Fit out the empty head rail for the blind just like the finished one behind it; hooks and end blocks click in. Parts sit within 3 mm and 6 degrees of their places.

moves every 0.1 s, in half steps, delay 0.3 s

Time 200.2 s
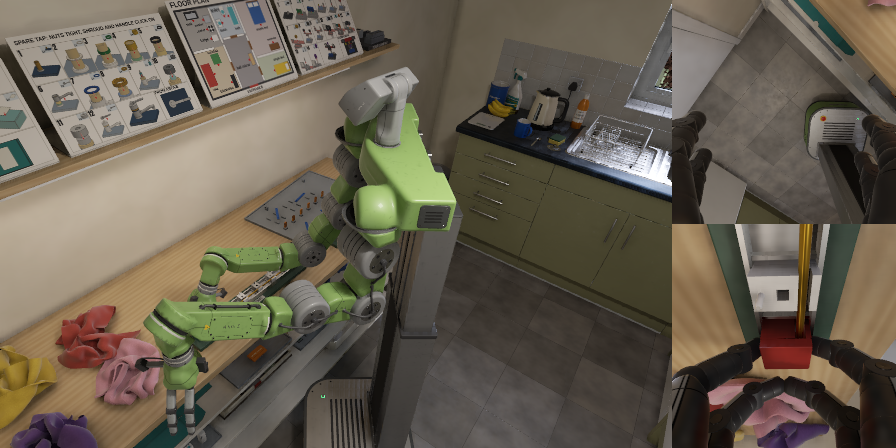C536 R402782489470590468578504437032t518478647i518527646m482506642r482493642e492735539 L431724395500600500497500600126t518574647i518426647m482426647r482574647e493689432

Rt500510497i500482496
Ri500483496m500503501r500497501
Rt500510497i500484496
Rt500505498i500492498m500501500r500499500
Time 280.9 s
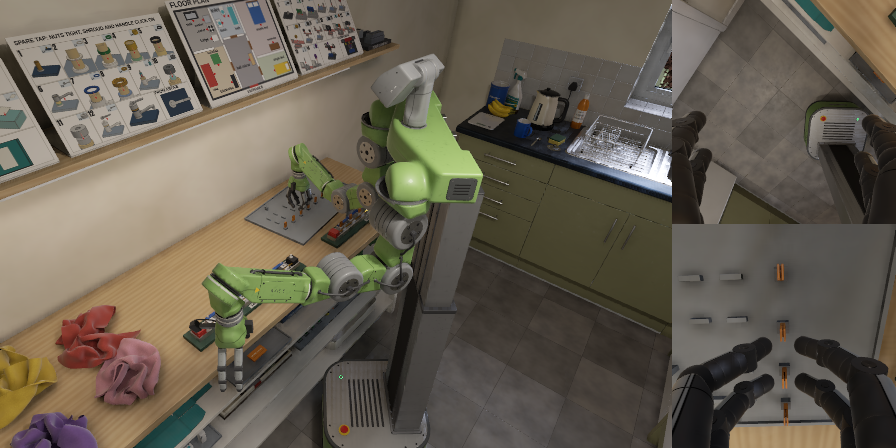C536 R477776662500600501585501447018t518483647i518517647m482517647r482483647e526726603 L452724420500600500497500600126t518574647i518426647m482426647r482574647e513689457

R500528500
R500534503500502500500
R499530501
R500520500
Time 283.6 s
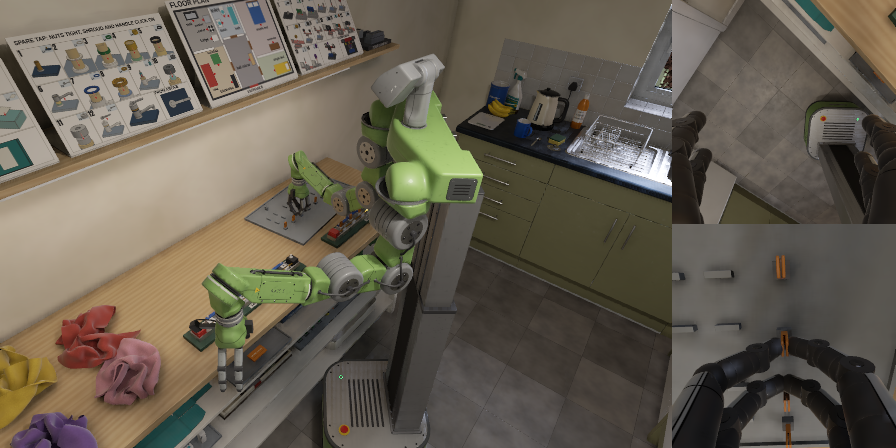C536 R476785662500600501585501447000t518494646i518509646m482504645r482495645e526729603 L452724420500600500497500600126t518574647i518426647m482426647r482574647e513689457

R500462494
R494460479
R488460460
R480468437500502500500
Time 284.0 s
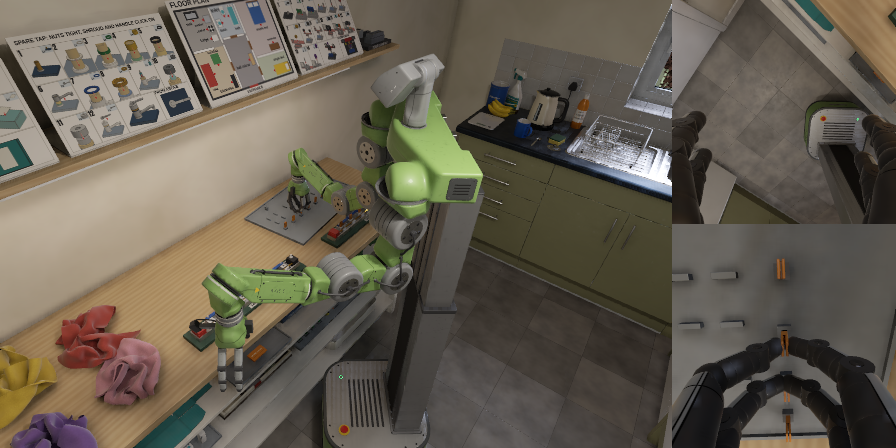C536 R476781662500600501584501447000t518494646i518509646m482504645r482495645e526728603 L452724420500600500497500600126t518574647i518426647m482426647r482574647e513689457

R474478415499504499500
R469488398499504499500
R466492390500504500500
R464494389
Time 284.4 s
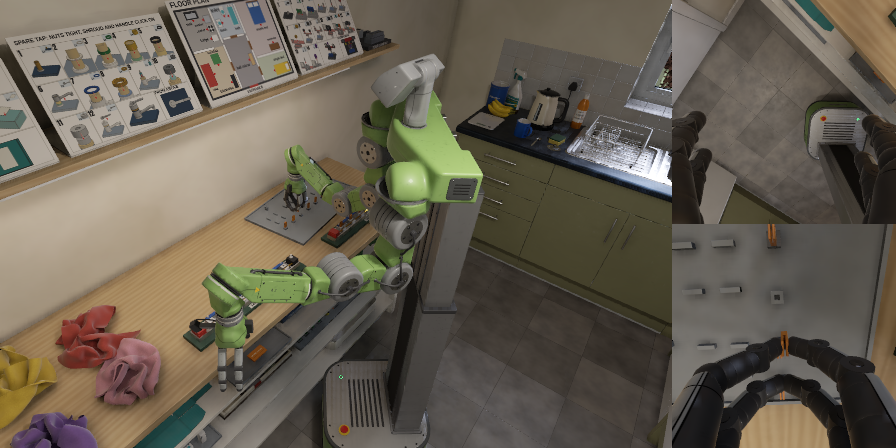C536 R472773651499600502584501446000t518494646i518509646m482504645r482495645e526727599 L452724420500600500497500600126t518574647i518426647m482426647r482574647e513689457

R461494389497504500500
R459496388497504500500
R462494388497504500500
R467492387
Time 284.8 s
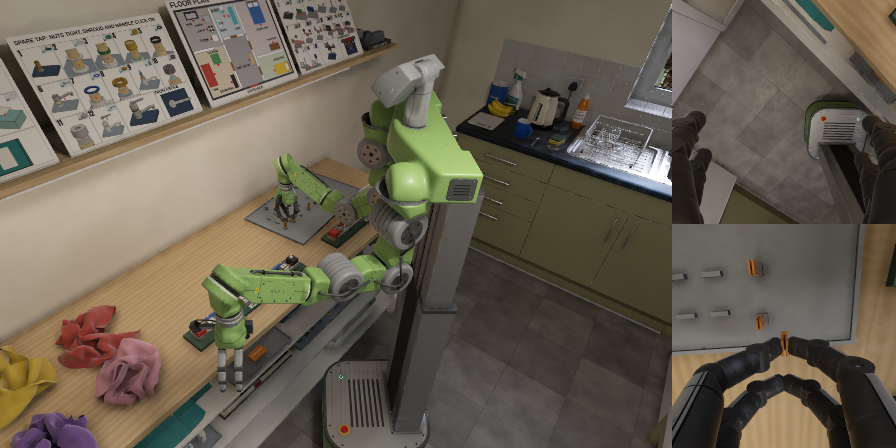C536 R464771628500600502583501444000t518494646i518509646m482504645r482495645e528728590 L452724420500600500497500600126t518574647i518426647m482426647r482574647e513689457

R474492388499502501500
R489494388499504501500
R506496388
R526498392497504500500
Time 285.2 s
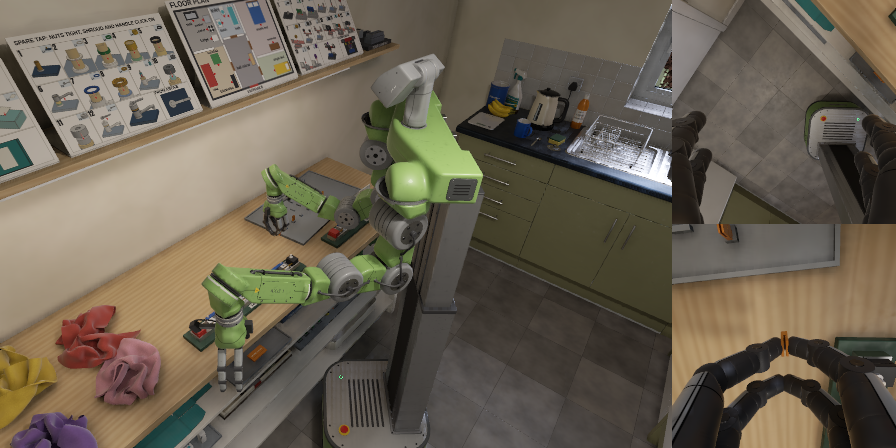C536 R456770604500600502581501442000t518494646i518509646m482504645r482495645e527729584 L452724420500600500497500600126t518574647i518426647m482426647r482574647e513689457

R537500398
R538506414497502500500
R532512435
R522518458497502500500
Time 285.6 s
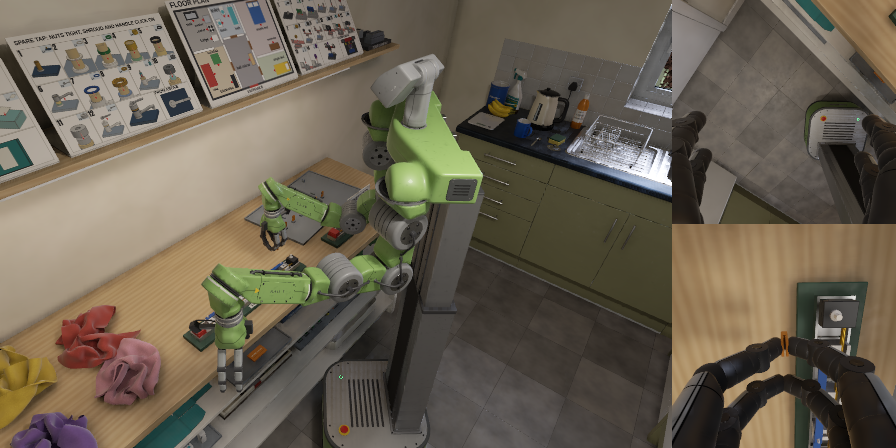C536 R458769580500600502579501439000t518494646i518509646m482504645r482495645e530730579 L452724420500600500497500600126t518574647i518426647m482426647r482574647e513689457

R512520478
R506516492
R501510499
hold
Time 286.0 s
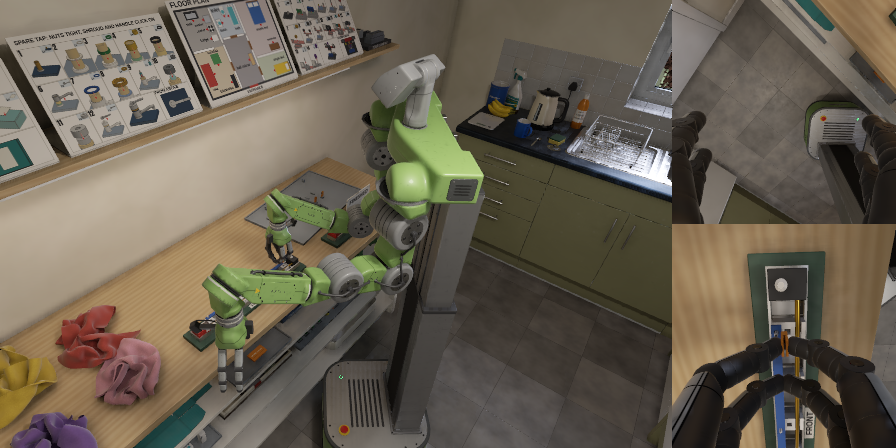C536 R464772567500600502579501438000t518494646i518509646m482504645r482495645e536733577 L452724420500600500497500600126t518574647i518426647m482426647r482574647e513689457

hold
hold
hold
hold
R503502503499500499500
